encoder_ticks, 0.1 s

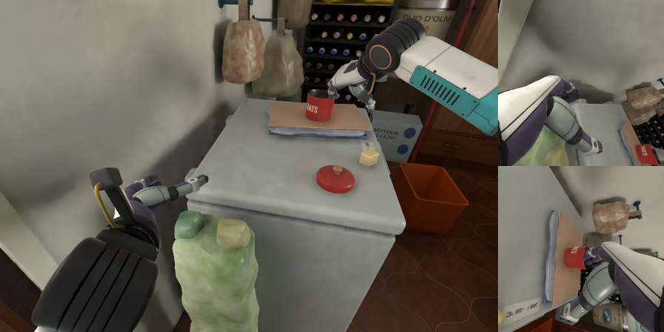R joints 64 71 -41 88 51 -64 -15, 612 -557 142, 17 -57 -80, 96 27 2, 93, tips 15 -10 122, 22 103 119, 4 105 123, -13 105 120, -28 101 99. L joints 31 12 -46 135 -12 -83 135, 494 -62 127, 57 -80 -16, -73 -59 34, 93, tips 15 10 122, 21 -103 119, 4 -105 123, -13 -106 119, -28 -101 98. Torso joints 312. Camera 147 -38 394, 73 -34 -59, -43 -90 0
2776,2859,1581,3049,2630,1319,1878,93,15,-10,122,22,103,119,4,105,123,-13,105,120,-28,101,99,2395,2183,1519,3584,1911,1106,3579,93,15,10,122,21,-103,119,4,-105,123,-13,-106,119,-28,-101,98,312

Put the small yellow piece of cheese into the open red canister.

2705,2950,1571,3158,2626,1329,2012,93,15,-10,122,21,103,119,4,105,123,-12,105,120,-28,101,99,2396,2182,1519,3585,1910,1103,3578,93,15,10,122,21,-103,119,4,-105,123,-13,-106,119,-28,-101,98,311
